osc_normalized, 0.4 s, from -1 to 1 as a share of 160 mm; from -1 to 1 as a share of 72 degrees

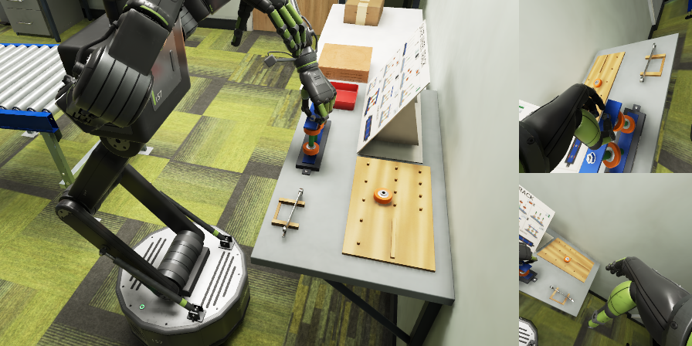R 405 -135 1282, 0 0 -100, 100 0 0, 96, tips 15 -12 123, 21 106 124, 4 106 125, -13 107 122, -28 104 102. L 462 131 946, 0 1 -100, -74 67 0, 11, tips 17 -28 107, 17 -65 108, 6 -43 74, -10 -40 66, -21 -39 59. Base. Camera 595 -816 1599, -22 71 -67, 96 27 -3

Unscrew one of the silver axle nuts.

[0.000, 0.002, 0.000, 0.000, 0.000, 0.000, -1.00, 0.000, 0.000, 0.000, 0.000, 0.000, 0.000, 0.000, 0.000, 0.000, 0.000, 0.000, 0.000, 0.000, 0.000, 0.000, 0.000, -0.008, 0.000, -0.002, -0.002, -0.325, 0.78, 0.000, 0.000, 0.000, 0.000, 0.000, 0.000, 0.000, 0.000, 0.000, 0.000, 0.000, 0.000, 0.000, 0.000, 0.000, 0.000, 0.000, 0.000]
